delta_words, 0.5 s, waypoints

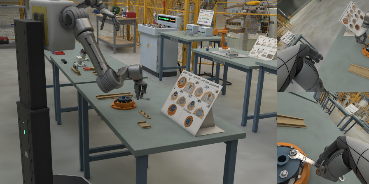R 14 677 2203, -5 100 4, 45 -1 89, 8, tips 16 38 134, 26 62 136, 7 63 135, -11 47 60. L -208 277 2588, 0 100 0, -98 0 22, 104, tips 9 10 133, 25 -112 135, 6 -113 135, -11 -113 131. Base. Camera 743, 0 28 96, 100 -2 0

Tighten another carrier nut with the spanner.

R left 9 near 17 cw 13 close 8t494520493i498490496m500492497r500499500 L right 0 tipaway 0 B500500500
